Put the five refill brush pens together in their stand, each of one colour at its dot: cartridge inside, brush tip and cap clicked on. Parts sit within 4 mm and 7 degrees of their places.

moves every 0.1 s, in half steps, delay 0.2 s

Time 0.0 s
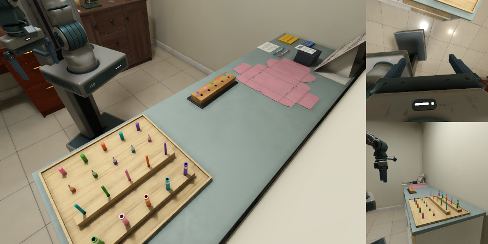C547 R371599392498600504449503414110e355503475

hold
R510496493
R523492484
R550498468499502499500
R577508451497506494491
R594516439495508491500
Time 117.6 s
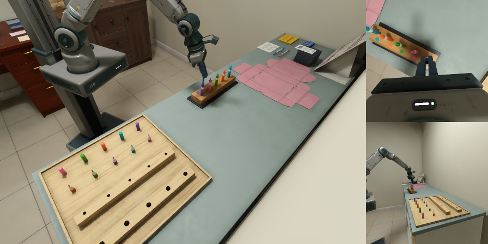C547 R526633432534594495473505404007e435530471

R500538500
R500528500
R499516499
R499506499500500500516
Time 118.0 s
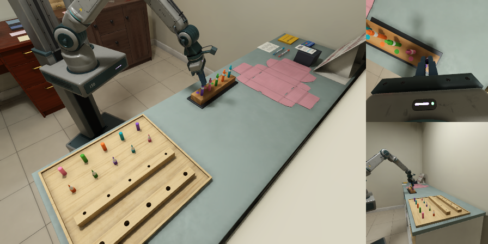C547 R526641432534594495472505404007e439533469

R500506500
hold
hold
hold
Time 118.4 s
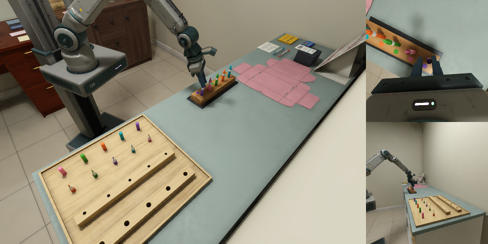C547 R526641432534594495472505404023e439533469

hold
hold
hold
R500488500
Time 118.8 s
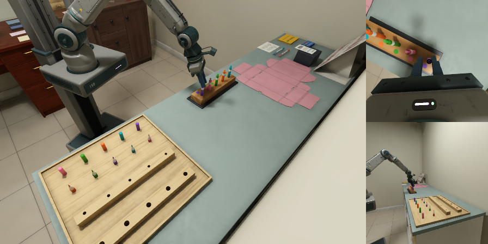C547 R526641432534594495472505404023e439533469

R499472499
R482466484500502500500
R462474464499504499500
R445486436499510496500
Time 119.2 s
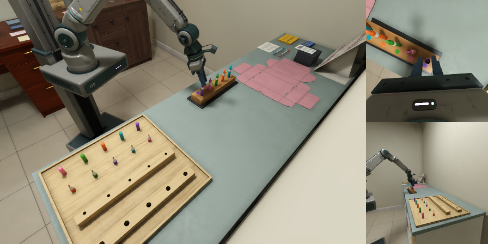C547 R525637431534594495472505404023e436531469

R433498420499516496504
R426506413499520496500
R425510414497522494500
R423512416499524493500
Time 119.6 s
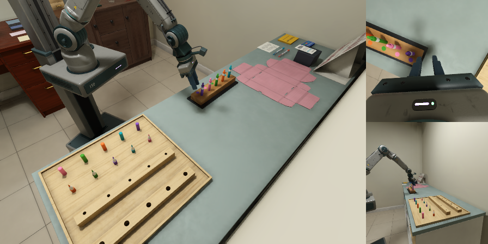C547 R509636414536593490461505408027e429525462

R422512414496526493500
R425510414496528493500
R429510419496528493504
R430512417496528493500
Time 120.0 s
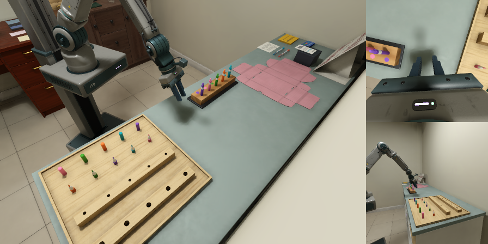C547 R492639396539590480444506417027e422521454

R430514415495528494500
R428512414495528494500
R422512414495526494500
R421512413493524495500
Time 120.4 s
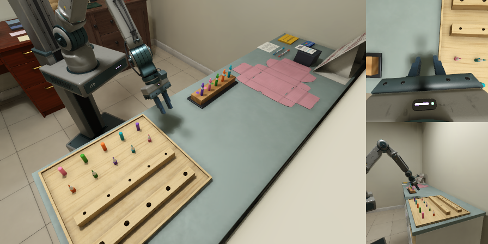C547 R478641381538588470430506429031e417521444

R422512414493522495503
R428512417496520496500
R428514417496518496495
R437520428496512498500
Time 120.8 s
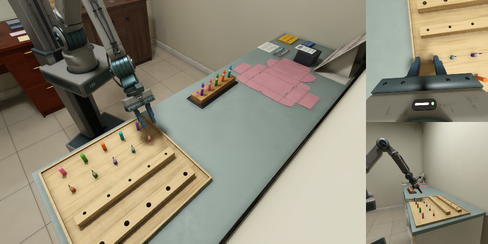C547 R461644363535585461420506441034e409522432

R449522444
R468524464500502500500
R481520479
R493514493
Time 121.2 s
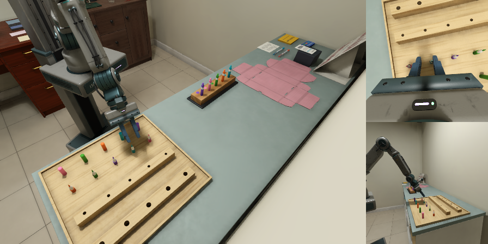C547 R450649351534584458416506445029e402525421

R499504499
hold
hold
R500520500e492514480
